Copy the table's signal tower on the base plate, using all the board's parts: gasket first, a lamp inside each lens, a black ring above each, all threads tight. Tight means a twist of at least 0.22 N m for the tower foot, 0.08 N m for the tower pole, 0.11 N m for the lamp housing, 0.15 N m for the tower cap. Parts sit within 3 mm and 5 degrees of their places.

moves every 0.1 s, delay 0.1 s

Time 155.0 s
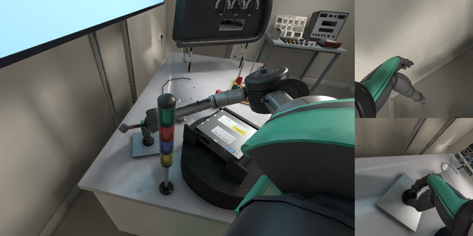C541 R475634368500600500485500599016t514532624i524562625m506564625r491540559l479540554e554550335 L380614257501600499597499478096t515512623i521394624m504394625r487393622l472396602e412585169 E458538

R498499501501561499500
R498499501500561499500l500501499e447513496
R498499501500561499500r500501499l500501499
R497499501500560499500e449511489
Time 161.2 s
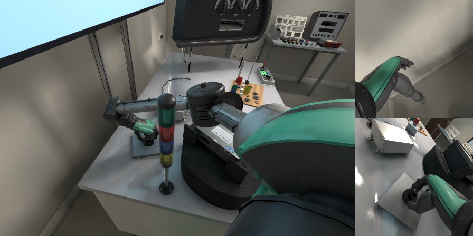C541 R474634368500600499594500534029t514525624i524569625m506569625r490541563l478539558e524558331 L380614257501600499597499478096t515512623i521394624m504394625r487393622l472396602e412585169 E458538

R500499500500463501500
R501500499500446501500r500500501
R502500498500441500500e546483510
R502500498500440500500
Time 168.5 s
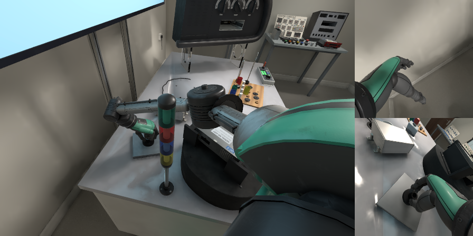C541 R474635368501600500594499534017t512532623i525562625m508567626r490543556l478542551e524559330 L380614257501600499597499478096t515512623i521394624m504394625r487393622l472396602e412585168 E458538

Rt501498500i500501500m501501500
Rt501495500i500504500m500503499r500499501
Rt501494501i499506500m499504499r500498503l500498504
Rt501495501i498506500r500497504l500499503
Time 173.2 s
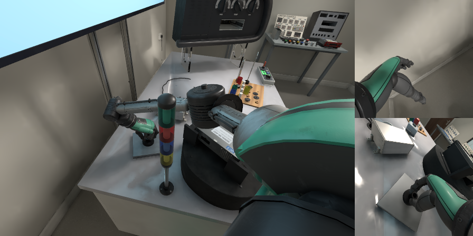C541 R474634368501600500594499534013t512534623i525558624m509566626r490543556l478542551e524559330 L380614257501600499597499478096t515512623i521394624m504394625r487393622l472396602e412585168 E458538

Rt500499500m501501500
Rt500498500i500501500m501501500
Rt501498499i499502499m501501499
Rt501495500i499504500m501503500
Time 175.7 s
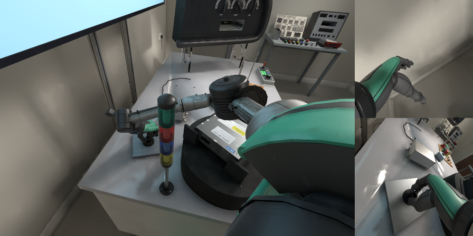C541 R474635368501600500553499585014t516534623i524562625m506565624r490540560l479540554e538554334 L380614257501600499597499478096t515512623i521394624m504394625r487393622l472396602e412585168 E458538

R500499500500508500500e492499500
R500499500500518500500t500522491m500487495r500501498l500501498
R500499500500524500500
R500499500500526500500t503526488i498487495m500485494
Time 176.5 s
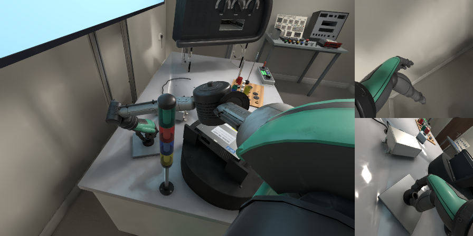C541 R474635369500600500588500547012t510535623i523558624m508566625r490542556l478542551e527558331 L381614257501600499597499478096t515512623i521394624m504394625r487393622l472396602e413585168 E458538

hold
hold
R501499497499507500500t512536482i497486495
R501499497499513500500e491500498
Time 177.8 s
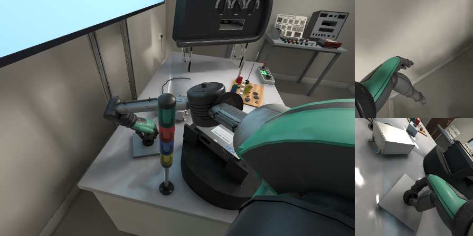C541 R474634369500600500594500535014t512534623i524559625m505567626r490543556l478542551e524558330 L381614257501600499597499478096t515512623i521394624m504394625r487393622l472396602e412585168 E458538

Rt500499500i500501500m499501500
Rt500498500i499501500m499501500
Rt501493500i500507500m500505500r500499501l500499501
Rt502493500i500509500m501506499r500500503l500500503
Rt502495501i499510500m502503500r500499504l501498505
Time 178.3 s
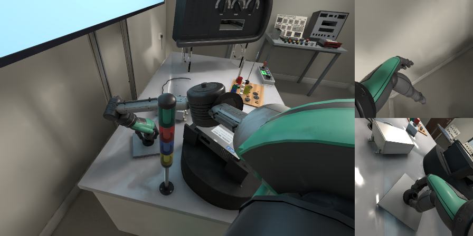C541 R474634368500600500594500534024t512529623i524564625m504571626r490543557l478541552e524558331 L381614257501600499597499478096t515512623i521394624m504394625r487393622l472396602e412585168 E458538

Rm502499500r500499503l500499503
Rt501499501i500501500m501496500r500497504l501498503
Ri500498500m501496499r500498504l501498503
Rr500498503l501499503
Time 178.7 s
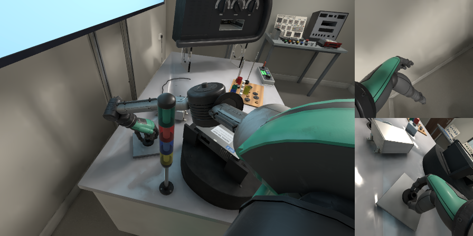C541 R474634368500600500594500534031t514525624i524570625m506571625r490540562l479539556e524558331 L380614257501600499597499478096t515512623i521394624m504394625r487393622l472396602e412585168 E458538

Rm500499500r500500502
Rr500500502
R500500500500497500500l500500501
R500500500500482500500
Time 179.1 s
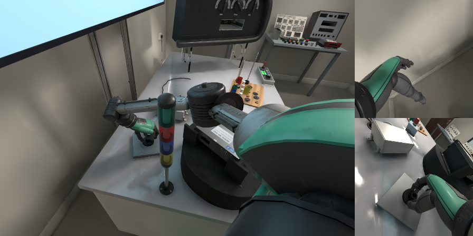C541 R474634368500600500593500536029t514525625i523569625m506569625r490540565l479539559e524558331 L380614257501600499597499478096t515512623i521394624m504394625r487393622l472396602e412585169 E458538

R500500499500465500500t501504500i500498500m500497500r500501501
R501499499500455500500t501509500i500493500m500492500
R501499498500456500500t500511500i500489500m500488500e533485509
R501499498500471501500t500505500m500501500
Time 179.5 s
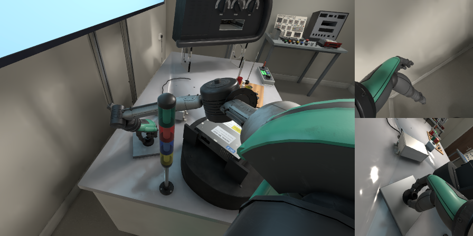C541 R474634368501600500561499579017t515531625i524563625m506564626r490540566l479539559e536554334 L380614257501600499597499478096t515512623i521394624m504394625r487393622l472396602e412585169 E458538

R499500499t500502499i500500499m500498499
Rt500517494i499494497m500491496r500500498l500501499
Rt502531486i497486494m500482492r500500497l501500497
Rt504539479i497480492m499477489l501500497
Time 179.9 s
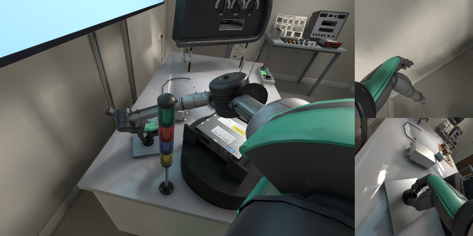C541 R474634368500600500553500585015t516534624i524563625m506565626r490540565l479539558e538553335 L381614257501600499597499478096t515512623i521394624m504394625r487393622l472396602e412585168 E458538

Rr500500497l501500497
Rt503534483i497482493m500479490r500500497l501500497
R501499500500502500500t503527488i497488496m503482492r500500497
R501499500500510500500t504530485i497487494m503480490r500500497l500500498
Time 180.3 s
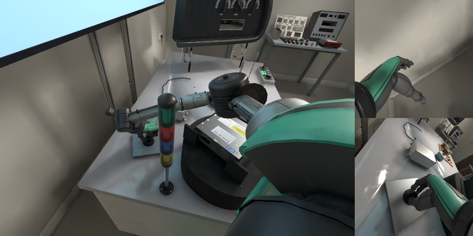C541 R474634368500600500553500585012t515535624i525560624m503564626r491540561l480539554e538553335 L381614257501600499597499478096t515512623i521394624m504394625r487393622l472396602e412585168 E458538

R500499500500520500500t503526489i497489496m502483492r500500497l500500498
R500499500500525499500t503528487i497488495m502482491l500501498
R500499500500526499500t506531485i496487495m502479490r499501498
R501499500500526500500t508535482i496485494m501476488l500501499
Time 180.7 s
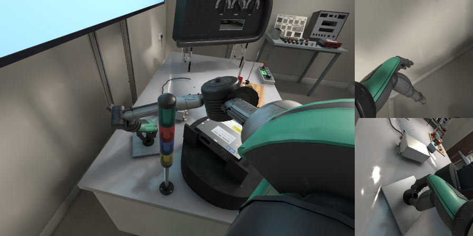C541 R474634368501600500576499565013t511535623i525560624m506566626r490540558l479540552e531556333 L381614257501600499597499478096t515512623i521394624m504394625r487393622l472396602e413585168 E458538

R501499500500524501500t510536481i496484494m499475488l500501499
R500499499500516500500t512537481r500501499
Rt512532485i497489495m494478490l500501499
Rt514531486r500501499
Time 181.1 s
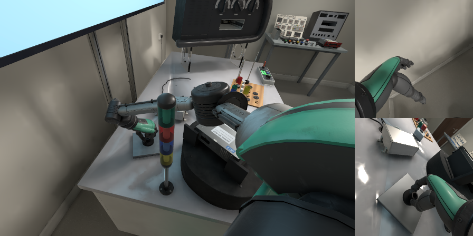C541 R474634368501600500589499545013t508535623i524558624m510566626r490541557l479541551e526558331 L381614257501600499597499478096t515512623i521394624m504394625r487393622l472396602e412585168 E458538

Rt516534483i497488495m495476488r500501499
Rt517538480i496486494m496474487r500501499
Rr500501499
R500499499500501501500t517538479m495474486
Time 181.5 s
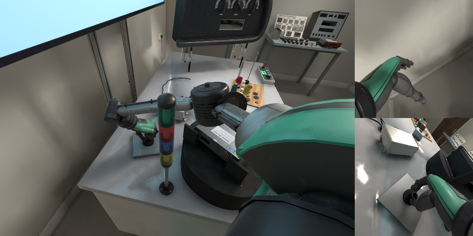C541 R474634368501600500589499545013t509535623i524559624m507566626r490542556l478541551e526558331 L380614257501600499597499478096t515512623i521394624m504394625r487393622l472396602e412585168 E458538

R501499498499507500500i497485494m501475487
R501499497499512500500t509535481
R499499495499510500500t496524486i499487494m501478490
Rt495518489i499486494
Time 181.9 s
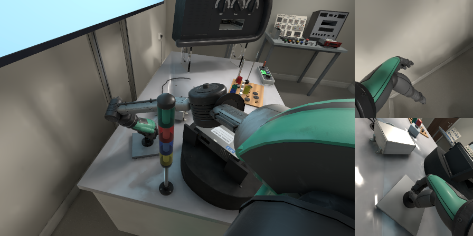C542 R475635369501600500594499535000t525553617i522557623m503556623r490543556l478541551e524559330 L380614257501600499597499478096t515512623i521394624m504394625r487393622l472396602e412585168 E458538

Rt495518489
Rt495517490i497484494m504488494
Rt494514492i496484494m504488495
Rt494512494i496484494m504489495
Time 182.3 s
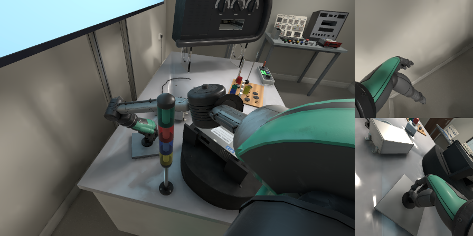C541 R475635369501600499594499534000t526555617i524560625m502556624r490543556l478541551e524559330 L380614257501600499597499478096t515512623i521394624m504394625r487393622l472396602e412585168 E458538

Rt495509495i497484494
Rt494501499i499490496m502493496r500499502l500499501
R494499498t490484505i501501499m501504499r500498506l501499505
Rt489472507i501508500m501511501r500497507l501497506
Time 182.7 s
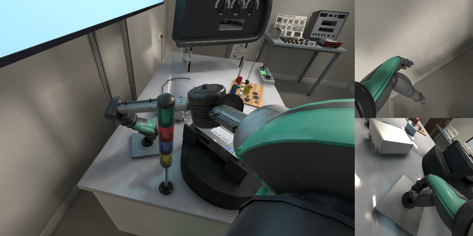C541 R475634369501600499594499533000t526554617i523561625m505558624r490541558l479540552e524559330 L380614257501600499597499478096t515512623i521394624m504394625r487393622l472396602e412585168 E458538

Rt489469508i501508501m501512502r500499507l500499507
R495501495500499501500t487465507m501509501
Rt485463506i500502500m500503500r500500502
Rt486471502r500500501
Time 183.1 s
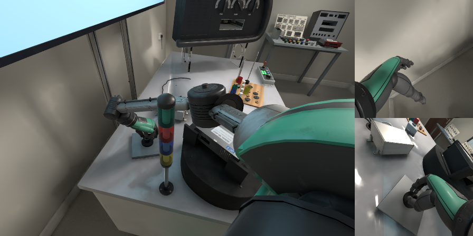C541 R474634368500600499594500534033t514521624i524568626m506570625r490540565l478539559e524559330 L380614257501600499597499478096t515512623i521394624m504394625r487393622l472396602e412585168 E458538

Rt499498501m500499500r500500501
Rt504510500
Rt505513500
hold
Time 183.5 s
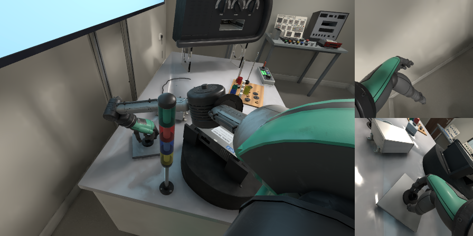C541 R474634368500600500594500534032t514522625i524568625m506569625r490540566l478539559e524559330 L380614257501600499597499478096t515512623i521394624m504394625r487393622l472396602e412585168 E458538

R500499500
R500499500500497500500e501496502
R500499499500482500500e512492506
R501500498500465500500t500503500i500498500m500497500
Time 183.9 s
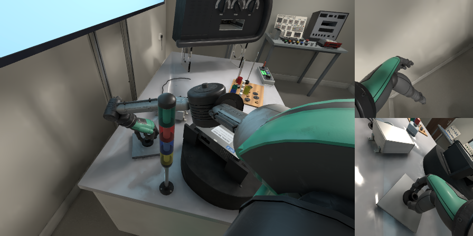C541 R474634368500600500590500543029t515525624i524568625m506569625r490540566l478539559e526557331 L381614257501600499597499478096t515512623i521394624m504394625r487393622l472396602e413585169 E458538

R502500498500455500500t500508500i500492500m500492500
R501500498500456500500t500509500i500491500m500491500
R500500498500471500500t501511497i499495499m500495498r500500499l501500499
Rt502524490i498492496m499490494r500500497l501500498
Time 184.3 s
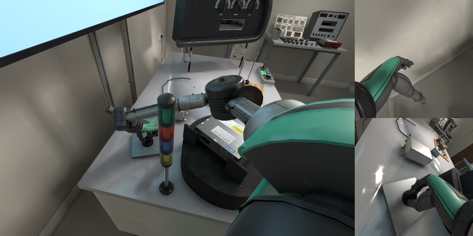C541 R474634368501600500555499584017t516530625i524561625m506563626r490540566l479539559e537554335 L380614257501600499597499478096t515512623i521394624m504394625r487393622l472396602e412585169 E458538

R500500499t502533484i498487494m499485492l501500497
Rt501525490i499489496m500487494r500500497
Rt500525490i499488496m500486494r500500497l500500498
Ri498488496r500500497l500500498
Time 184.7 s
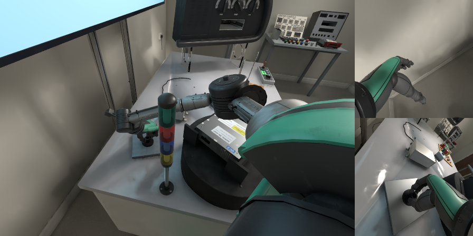C541 R474634367501600500553499585014t517533624i524561624m506563625r490540562l479539556e538554334 L381614257501600499597499478096t515512623i521394624m504394625r487393622l472396602e412585168 E458538

Rr500500497l500500498
R500499500500501500500
R500499501500510500500r500501497l500501498e492499499
R500499501500519500500
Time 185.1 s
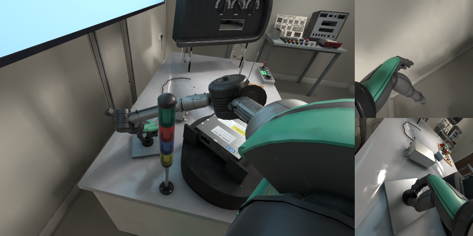C541 R474634367501600500557500582014t516533624i524561624m506563625r491540559l479540554e537554334 L380614257501600499597499478096t515512623i521394624m504394625r487393622l472396602e412585168 E458538

R500499501500524500500t500527489i498488496m500485494l500501498
R500499501500525500500t501526489i498490496m500486494r499501499
R500499501500526500500t503526490m499485494l500501499
R501499500500524500500t506526490m499484493r499501499l500501499
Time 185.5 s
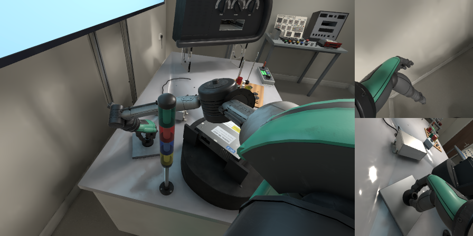C541 R474635368500600500582500557014t510533623i523559624m506564625r490541557l478541552e529557332 L381614257501600499597499478096t515512623i521394624m504394625r487393622l472396602e413585168 E458538

R501499499500516500500t508528489r500501499
Rt511532486i498490496m499481491r500502499
Rt512535483i498488496m498479490
Rt513537481i498488495m498478489
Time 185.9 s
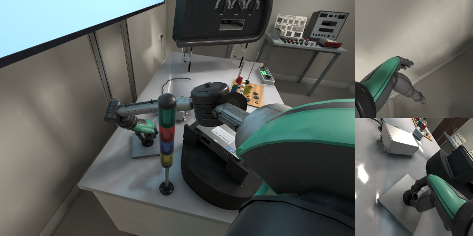C541 R474635368500600500589500545013t509533623i524558624m507565625r490543556l478542551e526558331 L381614257501600499597499478096t515512623i521394624m504394625r487393622l472396602e413585168 E458538

hold
Rt514537482
R501499499500501500500
R500499500500507500500t515537481i497488495m496477488
R500499500500512500500
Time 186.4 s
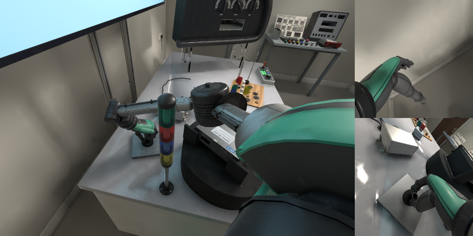C541 R474635368500600500591500542013t510533623i524557624m509565625r490543556l478542551e526558331 L380614257501600499597499478096t515512623i521394624m504394625r487393622l472396602e412585168 E458538

R501499499500510500500
hold
R501499498
hold
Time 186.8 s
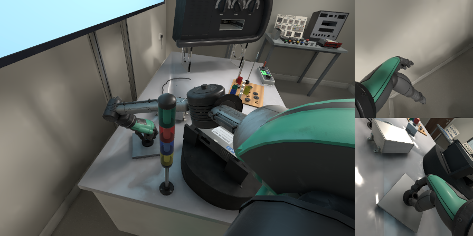C541 R474635368501600500594500534012t514534623i524557623m509565625r490543556l478542551e524559330 L381614257501600499597499478096t515512623i521394624m504394625r487393622l472396602e413585168 E458538

hold
Rt505519493i498495498m498487495
Rt499500500i500499500m500499500
Rt500499500i500501500m500501500
Rt501499500i500501500m500501500
Rt501499500i500502500m500502500
Rt501498500i500503500m500502500
Rt501493500i500508501m499505500r500498504l500499503
